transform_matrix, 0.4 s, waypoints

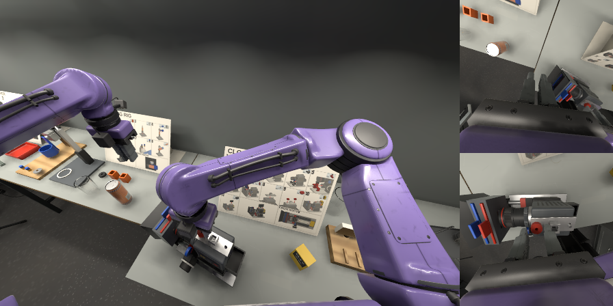R 282 71 1096, -1 0 -100, -33 -94 0, 33. L 479 300 1185, 0 0 -100, -18 -98 0, 12. Base. Camera 131 -3 1537, 70 -3 -71, -4 -100 0
right matrix: 0.942 -0.335 -0.006 0.282 -0.335 -0.942 -0.002 0.071 -0.005 0.004 -1.000 1.096; gripper: 0.033
left matrix: 0.984 -0.176 0.002 0.479 -0.176 -0.984 -0.002 0.300 0.003 0.001 -1.000 1.185; gripper: 0.012
base: 0.000 0.000 0.000

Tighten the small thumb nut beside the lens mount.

right matrix: 0.776 0.631 -0.003 0.282 0.631 -0.776 -0.007 0.071 -0.007 0.004 -1.000 1.096
left matrix: 0.984 -0.176 0.002 0.479 -0.176 -0.984 -0.002 0.300 0.002 0.001 -1.000 1.185
